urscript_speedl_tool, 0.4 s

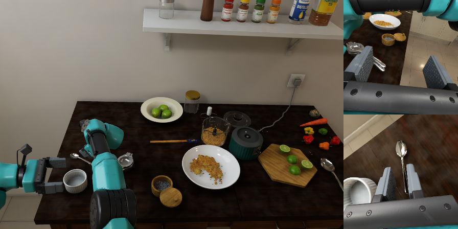R -309 869 848, -64 72 27, 39 0 92, 24. L -315 731 601, 97 10 20, 20 0 -98, 91. Camera 949, 4 61 79, 100 -6 0

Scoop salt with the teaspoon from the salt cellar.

speedl(in_tool([-0.037, 0.004, 0.060, 0.00, 0.00, 0.00]), a=5) # right
rq_move(191) # right
speedl(in_tool([0.000, 0.000, 0.000, 0.00, 0.00, 0.00]), a=5) # left
rq_move(8) # left
